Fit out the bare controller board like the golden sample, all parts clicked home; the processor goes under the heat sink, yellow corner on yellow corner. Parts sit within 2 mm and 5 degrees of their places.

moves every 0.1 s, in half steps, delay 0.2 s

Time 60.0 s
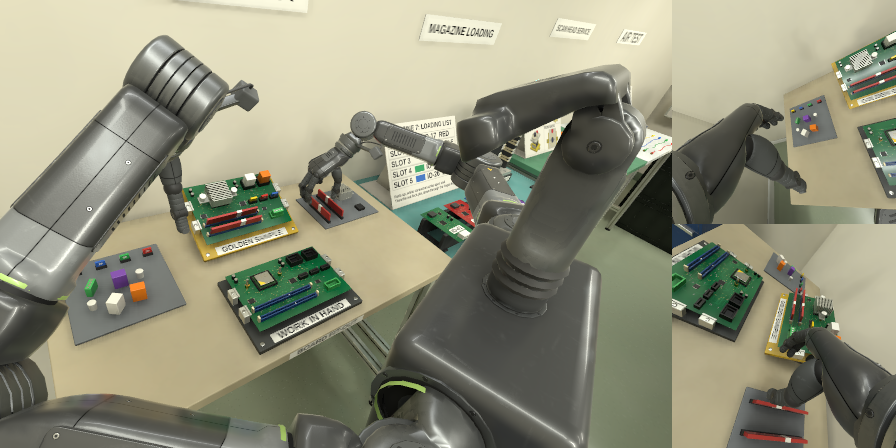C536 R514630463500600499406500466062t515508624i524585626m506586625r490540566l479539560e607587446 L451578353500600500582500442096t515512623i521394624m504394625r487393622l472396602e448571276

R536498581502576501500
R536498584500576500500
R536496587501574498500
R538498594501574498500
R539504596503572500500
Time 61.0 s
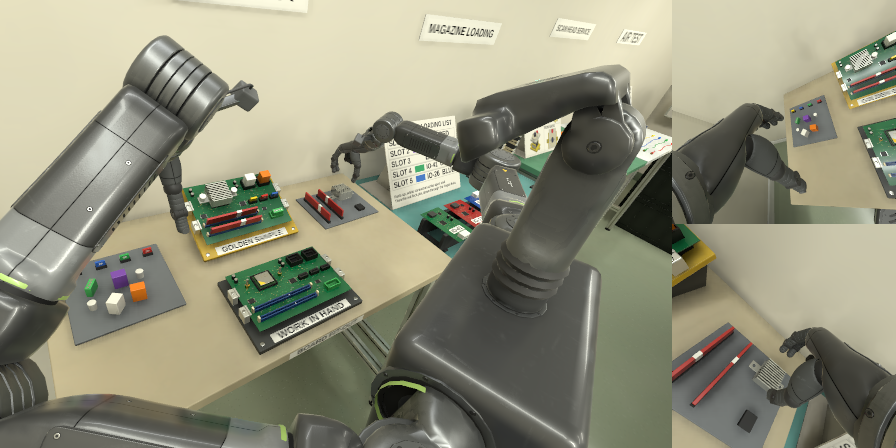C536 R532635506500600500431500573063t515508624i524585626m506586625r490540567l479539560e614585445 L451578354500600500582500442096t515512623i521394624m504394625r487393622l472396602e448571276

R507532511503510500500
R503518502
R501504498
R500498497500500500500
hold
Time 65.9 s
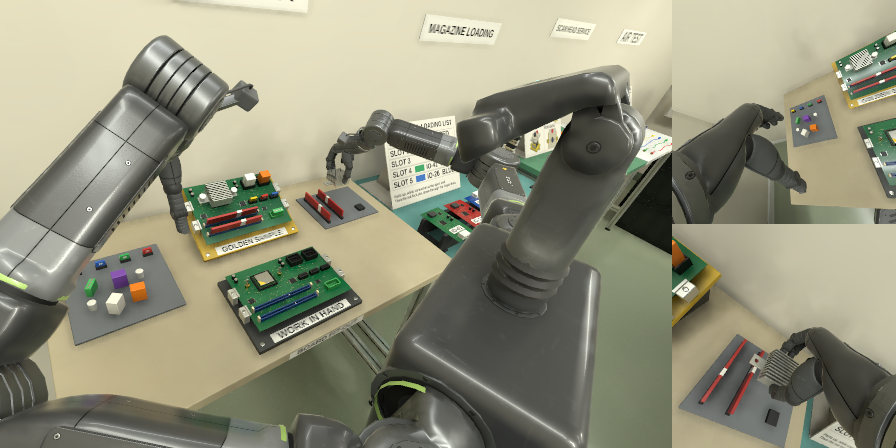C536 R522628486500600501439499579046t515515624i524577625m506577625r490542556l478542551e613583445 L451578353500600500582500443096t515512623i521394624m504394625r487393622l472396602e448571276

R447498367
R448498365e441494510
R448496365e431492510
R448496365e415492507
R448498365e399498502
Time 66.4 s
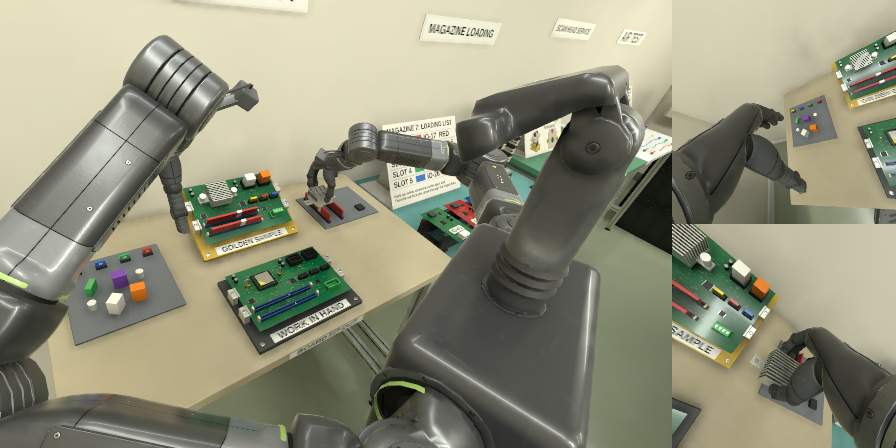C536 R509628454500600501439500579046t515515624i524577625m506577625r490542556l478542551e601583447 L451578354500600500582500442096t515512623i521394624m504394625r487393622l472396602e448571277

R447498367e393496497
R447496370e386496490
R450498372e381496480
R454500377e381500473
R458502391e392500466
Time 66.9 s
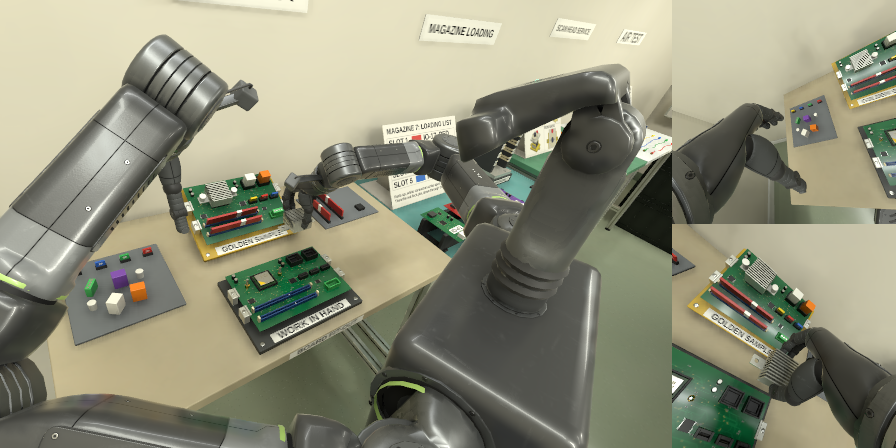C536 R496628422500600500439500579046t515515624i524577625m506577625r490542556l478542551e575582445 L451578353500600500582500443096t515512623i521394624m504394625r487393622l472396602e448571276

R461506404e403502462
R470512421
R478520434
R485524455
R489526471
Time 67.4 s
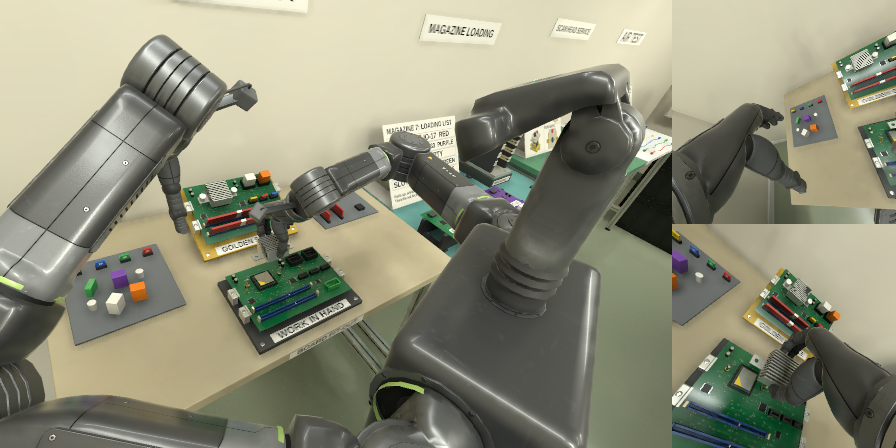C536 R487630398500600500439500579046t515515624i524577625m506577625r490542556l478542551e553583437 L451578353500600500582500443096t515512623i521394624m504394625r487393622l472396602e448571276

R497522488
R499514494
R503506500
hold
hold
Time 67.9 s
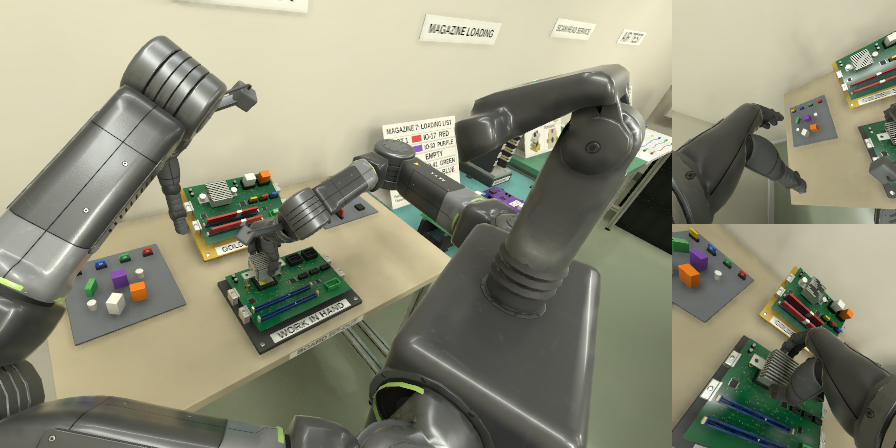C536 R485635392500600500439500579046t515515624i524577625m506577625r490542556l478542551e549587435 L451578353501600500582500443096t515512623i521394624m504394625r487393622l472396602e448571276

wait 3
R503498502
R503500502
hold
R503498500
hold
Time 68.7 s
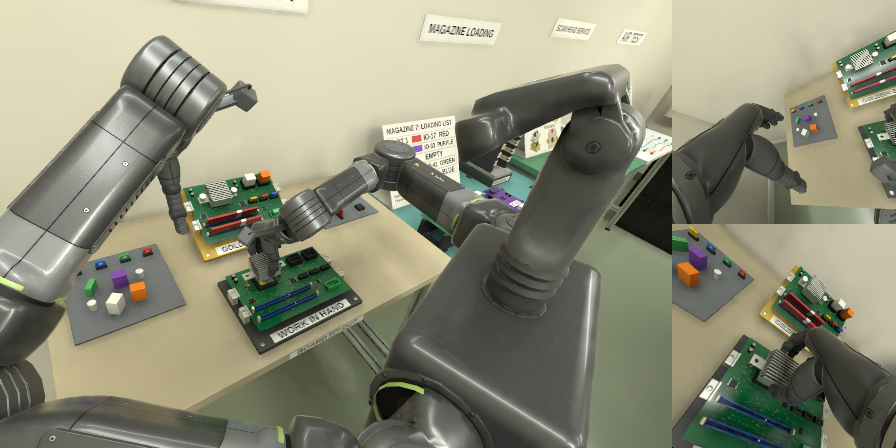C536 R485636393500600500439500579046t515515624i524577625m506577625r490542556l478542551e550587435 L451578353500600500582500442096t515512623i521394624m504394625r487393622l472396602e448571276

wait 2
R503498500
R503502500500502500500
R503506500
R503508500
R503508500
R503508500
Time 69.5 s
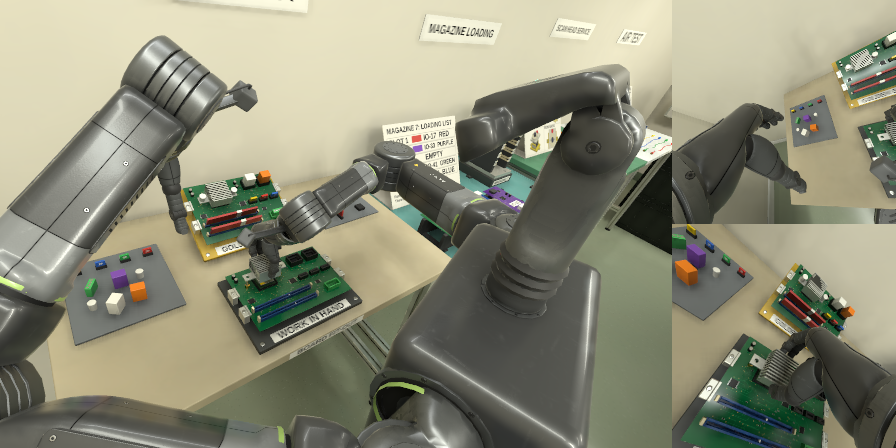C536 R485637393500600500439500580046t515515624i524577625m506577625r490542556l478542551e549588435 L451578353500600500582500442096t515512623i521394624m504394625r487393622l472396602e448571276

R501508498
R501508498
R503508500
R503508500
R503508500
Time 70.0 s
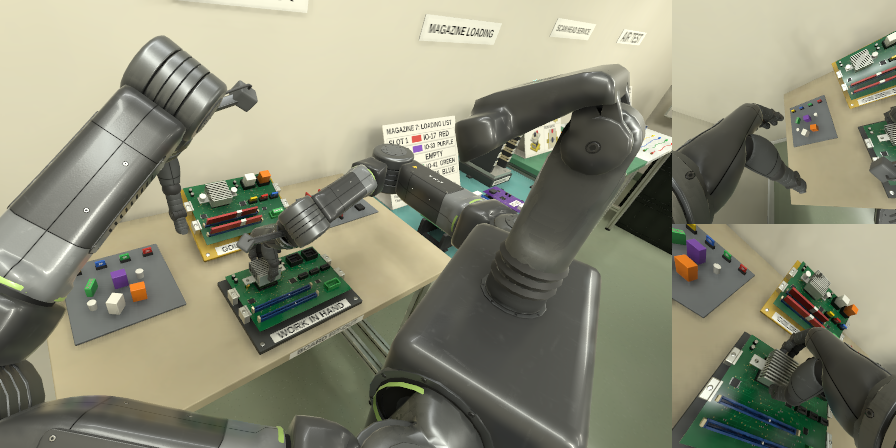C536 R485640393501600500439500580046t515515624i524577625m506577625r490542556l478542551e549589435 L451578353501600500582500442096t515512623i521394624m504394625r487393622l472396602e448571276

R501508498
R501508498
R503506500e500498500
hold
R503502500
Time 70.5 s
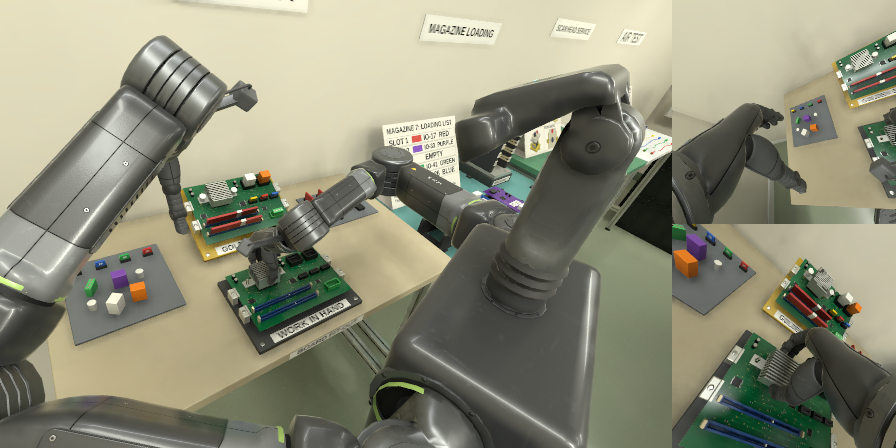C536 R485642393500600500439500580046t515515624i524577625m506577625r490542556l478542551e550590435 L451578353500600500582500442096t515512623i521394624m504394625r487393622l472396602e448571276

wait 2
R503500500t502520497i499491499m500491498
R503498500t501508499i500496499m500496499
Rt500499500i500501500m500501500
Rt500499500i500501500
Rt500498500i500502500m500502500
Rt500498500i500502500m500502500
Rt500496500i500504500m500504500
Rt500495500i500505500m500505500r500498503l500500503
Rt500497500r500498506l501498505
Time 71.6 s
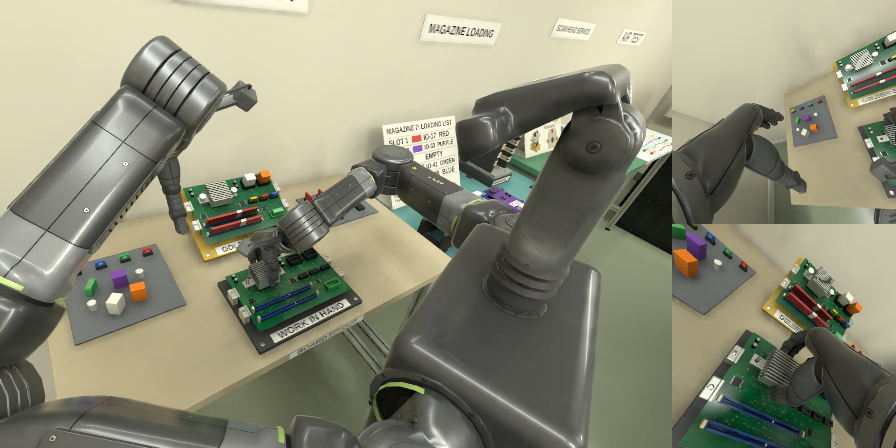C536 R485642393501600500439500580054t515512624i524580625m506580625r490542556l478542551e549590435 L451578353501600500582500443096t515512623i521394624m504394625r487393622l472396602e448571276

Rr500499504l501497504
Rm500501500r500500503l501498504
R502484501r500500502l500500502
R503460502l500500502
R508442522500492500500r500500502l500500502
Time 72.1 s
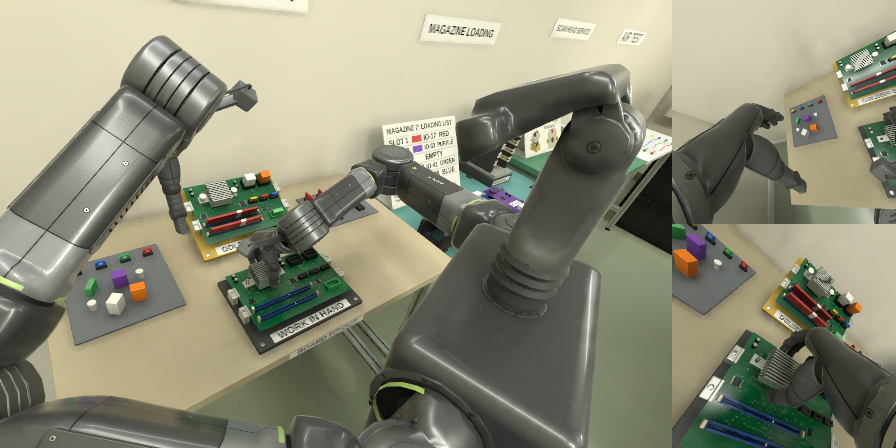C536 R485642393501600500439500580061t515508624i524584625m506584625r490541562l479539557e549589435 L451578353500600500582500442096t515512623i521394624m504394625r487393622l472396602e448571276

R518444552500480500500r500500502
R527458589500466500500r500500502
R536472617500450503500r500500502l500500501e655484558
R542486632500438503500e674492547
R543494633500430503500e673500529
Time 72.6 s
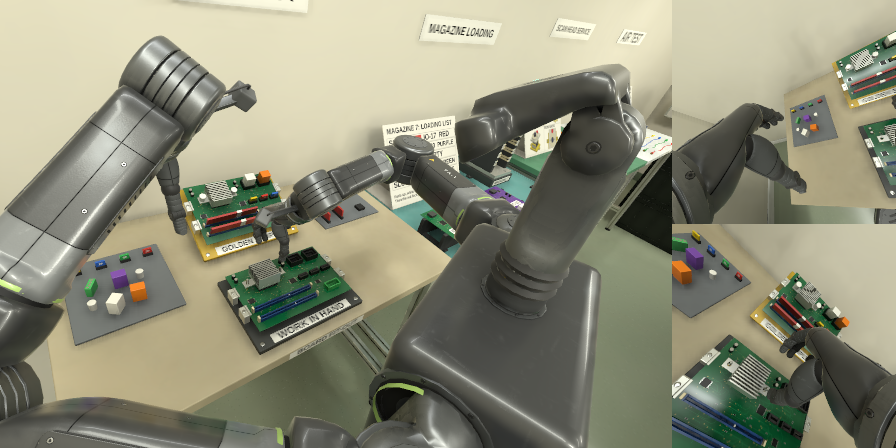C536 R489631408500600500424500565061t515508624i524584625m506585625r490540565l478539559e569584444 L451578353501600500582500442096t515512623i521394624m504394625r487393622l472396602e448571276

R539498625500428503500e642502510
R534496613500432503500e610496499
R529498602500436503500e576498496
R528498598500440503500
R526500599500440503500
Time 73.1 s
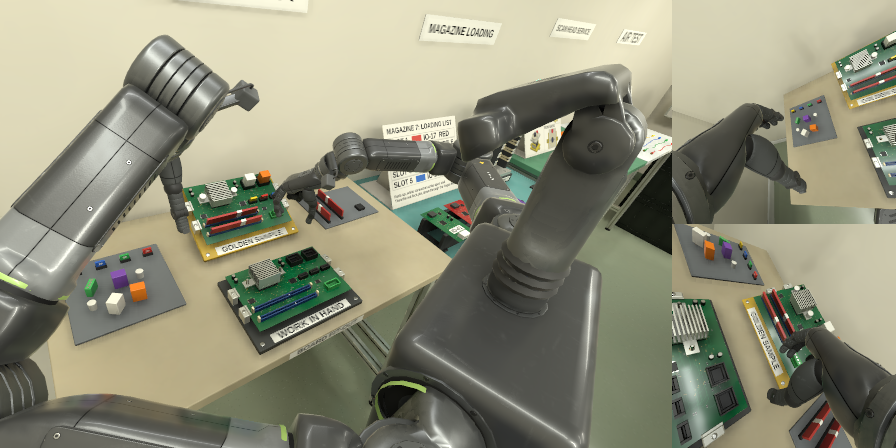C536 R498630438499600500401499514061t515508624i524584625m506585625r490541566l478539560e600583447 L452578353500600500582500443096t515512623i521394624m504394625r487393622l472396602e448571276

R528498601499440504500
R531502606500440503500
R533502607500440503500
R529510602500444503500
R527518592500454503500
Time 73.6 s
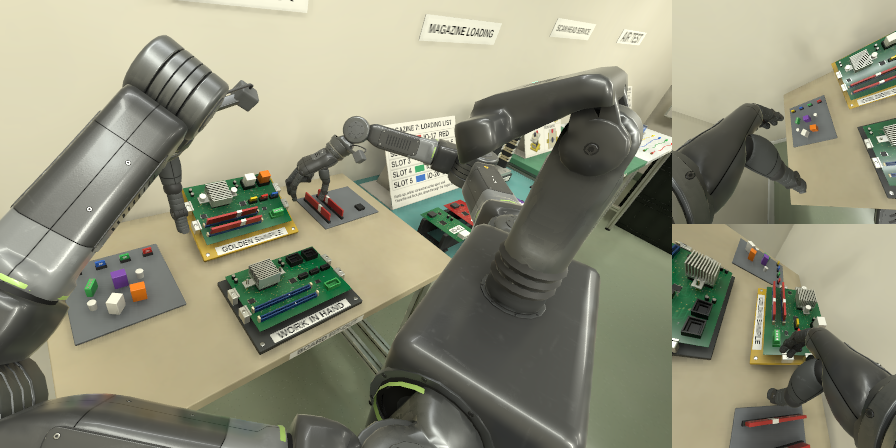C536 R505631464497600498407496465061t515508624i524584625m506585625r490541566l478539560e599587447 L452578354500600500582500442096t515512623i521394624m504394625r487393622l472396602e448571277

R522530576502464501500
R518534558502474501500
R511540534501484498500
R506534518
R502520504501498498500e484502498
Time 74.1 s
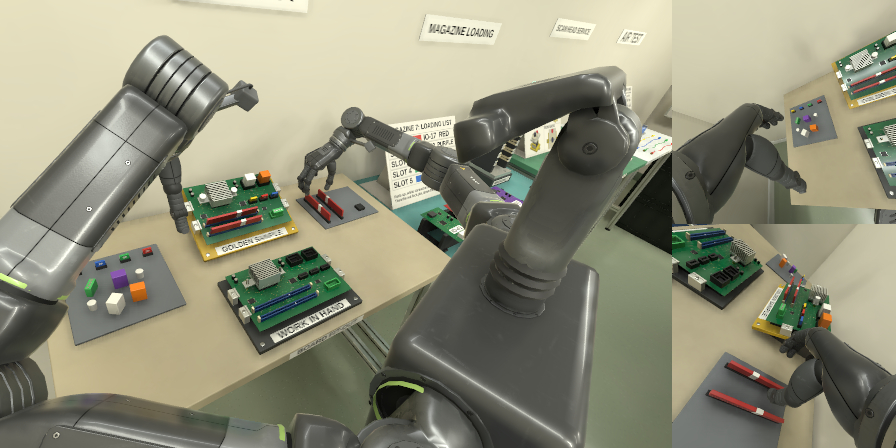C536 R510638481495600496420494440061t515508624i524584625m506585625r490541566l478539560e584591447 L451578354500600500582500443096t515512623i521394624m504394625r487393622l472396602e448571277

hold
hold
hold
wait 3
R498496496
hold
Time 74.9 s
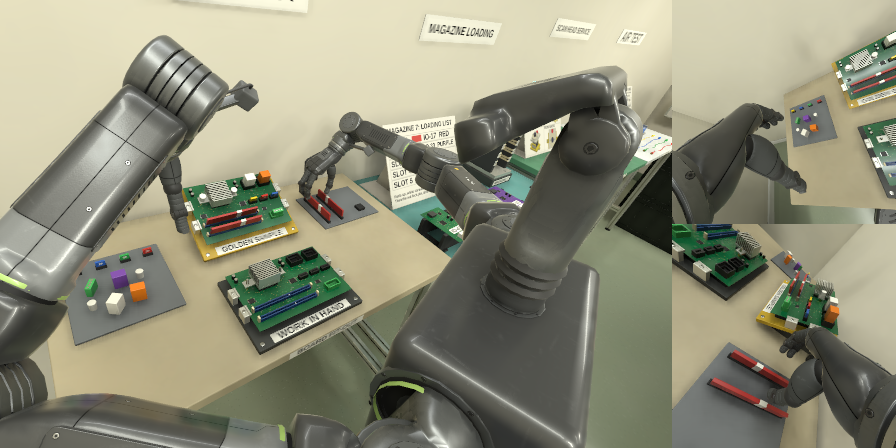C536 R510641482496600496421495439061t515508624i524584625m506585625r490541566l478539560e582591446 L451578353500600500582500443096t515512623i521394624m504394625r487393622l472396602e448571276

hold
hold
R502502494t500504500i500496500m500496500
R506506489t500510500i500490500m500491500
R510512487t500512500i500488500m500488500
R510512487t500511500i500488500m500488500
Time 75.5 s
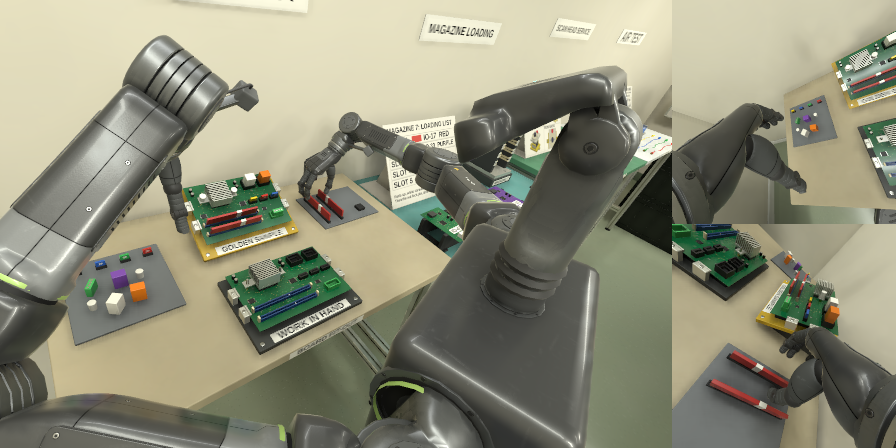C536 R510642481496600497421495439053t515512624i524580625m506581625r490541566l478539560e583591447 L451578353500600500582500442096t515512623i521394624m504394625r487393622l472396602e448571276

R509516489t500510500i500495500m500495500
R506516489502500501500t500503500i500496500m500495500
R503516492t500503500i500497500m500497500
R502514494i500499500m500498500
R500512497t501509498i499496499m500496499r500500499l501500499
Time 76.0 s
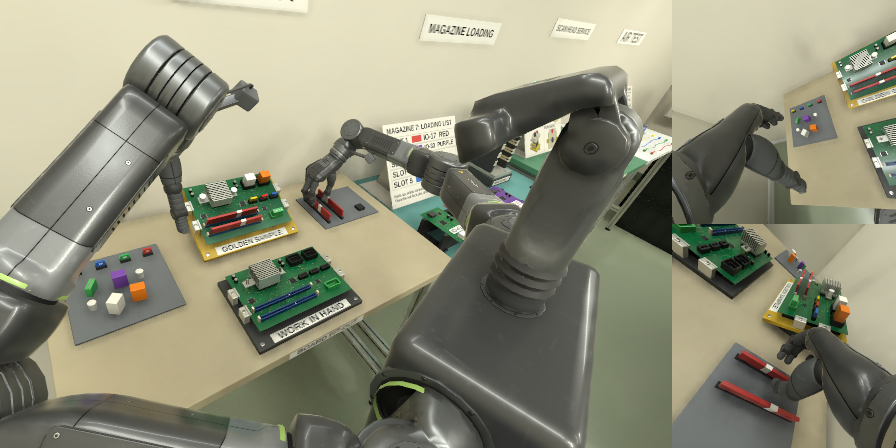C536 R512646479496600497421495439030t515524625i524569625m506569625r490541566l478539560e587593447 L451578354500600500582500442096t515512623i521394624m504394625r487393622l472396602e448571277

R500510497t500502500i500499500m500499500r500500501l501500500
R500508497t501508498i500496499m500495499r500500499l501500499
R501506496t500497501i500501501m500501501r500500501l500500501
hold
Ri500502501
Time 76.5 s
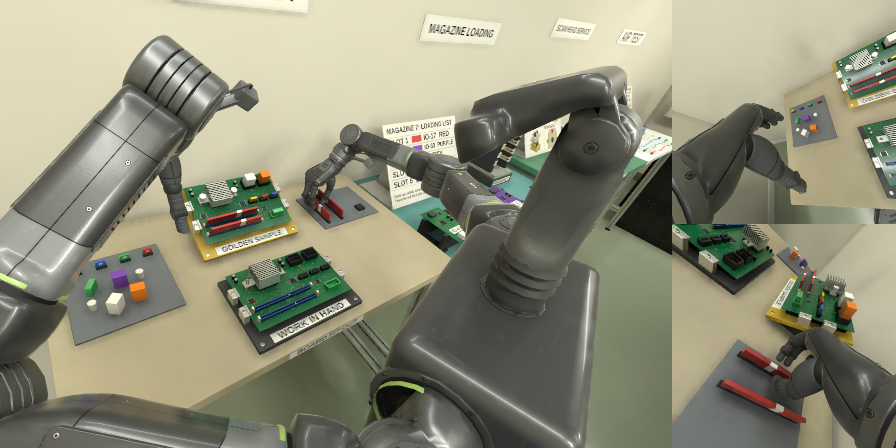C536 R512649479496600497421495439019t516531623i524565625m506565625r490540565l479539559e586595446 L451578354500600500582500442096t515512623i521394624m504394625r487393622l472396602e448571276

Rm500501500
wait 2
Rt500506500i500494500m500495500
hold
Ri500494500m500495500
Rt500505500i500494500m500494500
Rt500505500i500494500m500495500
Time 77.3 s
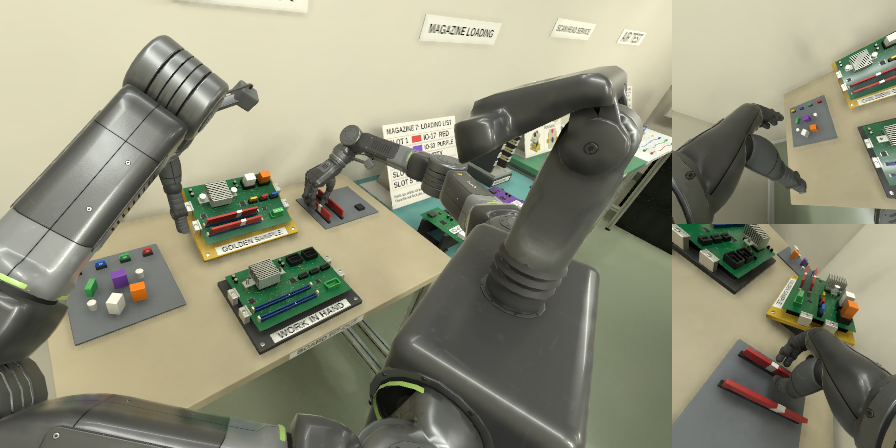C536 R512650479496600497421495439016t515531625i524562626m506563626r490540566l479539560e587595446 L451578353500600500582500443096t515512623i521394624m504394625r487393622l472396602e448571276

Ri500494500m500494500
Rt500505500i500493500m500494500
Rt500505500i500494500m500494500
Rt500502499i500497499m500499499
Rt500508497i499495498m500497498r500500499l500500499
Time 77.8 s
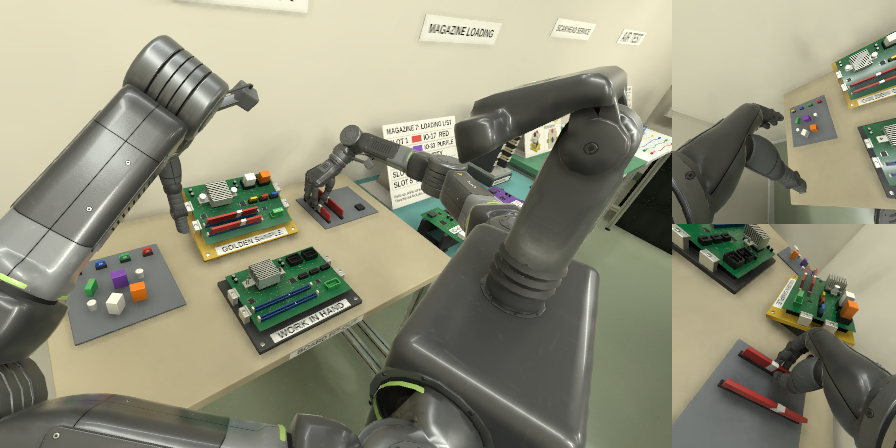C536 R512650479496600497421495439003t515536625i524555627m506555626r490540566l479539560e587595447 L451578353500600500582500442096t515512623i521394624m504394625r487393622l472396602e448571276

Rt501515494i498493496m499495496r500500497l500500497
R501498498t502521492i498493496m499493496l501500497
Rt502519493r500500497
Rt502519493i497490496m500492497r500500497l501501498
Rl500500498
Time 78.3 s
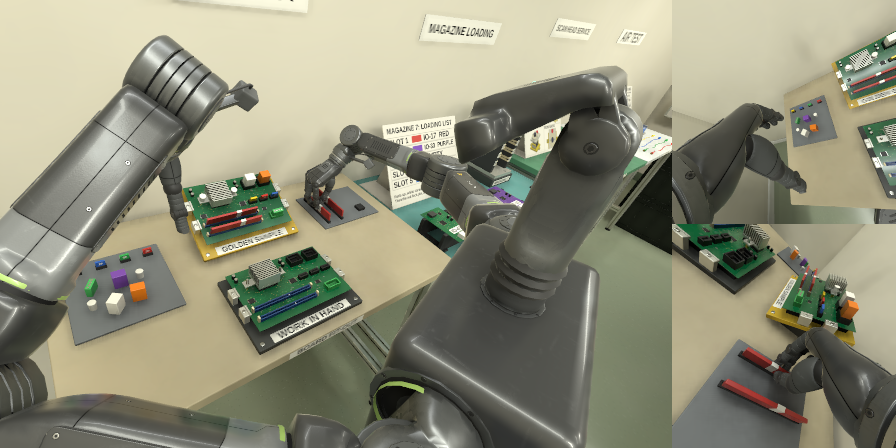C536 R512650479496600497421495439001t515537624i524553626m506554624r490540564l479539557e587595446 L451578354500600500582500443096t515512623i521394624m504394625r487393622l472396602e448571277

Rr500500497l500500498
Rr500500497l500500498
R500494497
R500478497i498490496r500501497l500501498
R500456497
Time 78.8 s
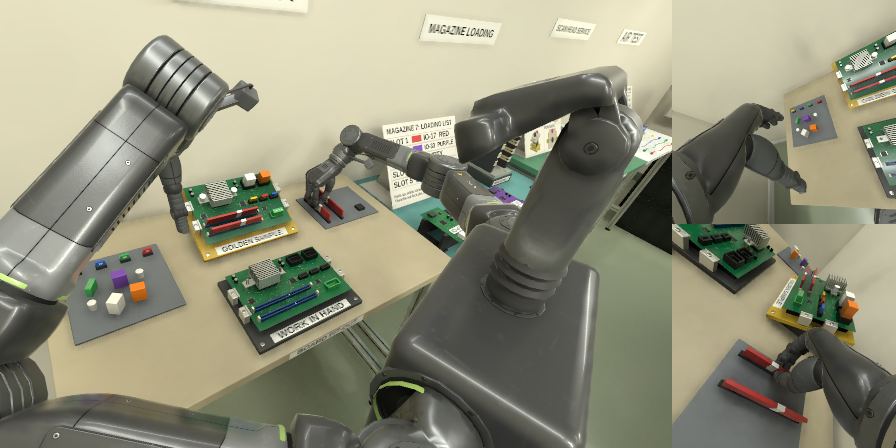C536 R512650479496600497421495439001t515538624i523553626m507553625r490540559l479540554e587595447 L451578353500600500582500442096t515512623i521394624m504394625r487393622l472396602e448571277

R501432493500496500500
R499420482500490500500r499501499l500501498e504462501
R495414451500478500500e505464504
R494420417500464500500e512470501
R490442386499450502500m499492496r500501499e507486501
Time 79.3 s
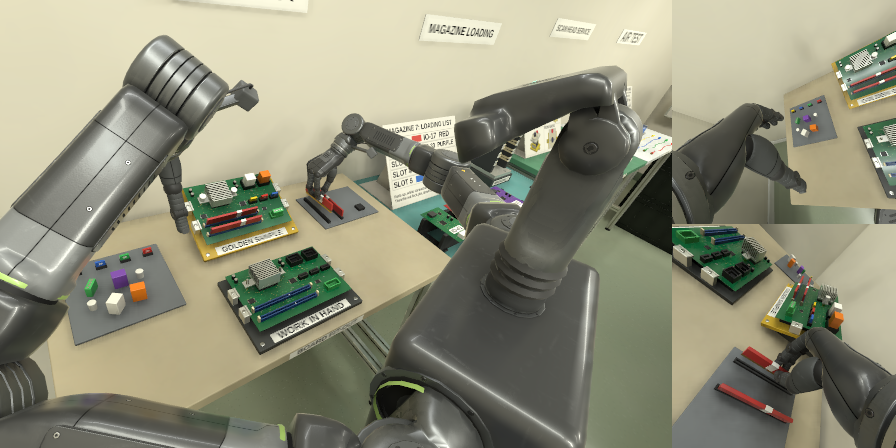C536 R511637477496600497424495436001t515537624i524553626m507553625r490542557l478541552e588588447 L451578354500600500582500442096t515512623i521394624m504394625r487393622l472396602e448571276

R490462370499442502500e497494500
R487482361497436500500e483502499
R485492356497430500500e470506497
R484498358498428499500e452504496
R485498356497424500500e442504493
